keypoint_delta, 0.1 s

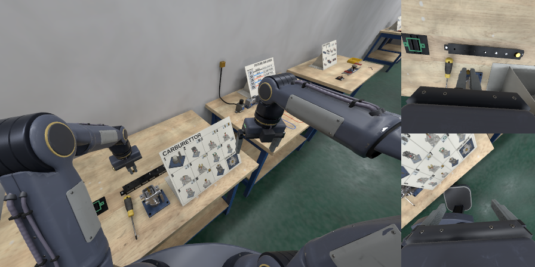R 188 403 348, 0 100 0, 100 0 6, 110. L -310 609 396, 0 100 0, 80 0 60, 8. Base. Camera 772, 0 69 73, 100 0 0

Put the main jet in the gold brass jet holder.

R500500500500500500500500500 L526479485494499495506499505 B500500500
